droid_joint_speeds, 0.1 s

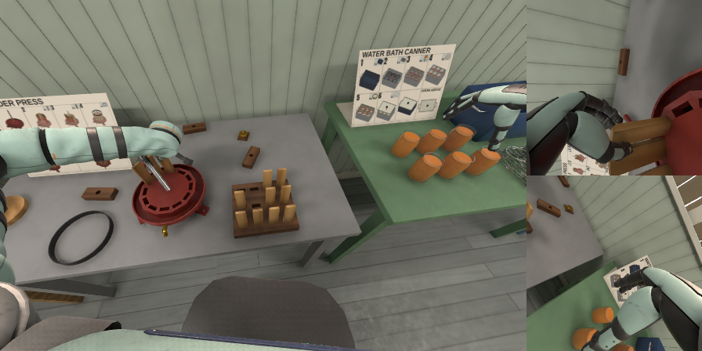R joints 93 109 -79 119 109 -64 27, 443 -389 386, 8 -19 -98, 93 37 0, 81, tips 13 -10 103, 18 89 104, 3 90 105. L joints 71 69 -85 104 63 -97 93, 521 381 168, -10 57 -82, -99 -16 0, 27, tips 12 -20 104, 20 -59 105, 6 -59 105. Torso joints 286. Base. Camera 112 5 645, 59 5 -81, 7 -100 -1

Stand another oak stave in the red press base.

[0.02, 0.01, 0.01, 0.00, 0.03, -0.02, 0.00, 0.00, 0.000, 0.000, 0.000, 0.000, 0.000, 0.000, 0.000, 0.000, 0.000, 0.31, 0.16, -0.11, 0.17, 0.27, -0.09, -0.01, 0.67, 0.000, 0.000, 0.000, 0.000, 0.000, 0.000, 0.000, 0.000, 0.000, -0.007, 0.000, 0.000, 0.00]
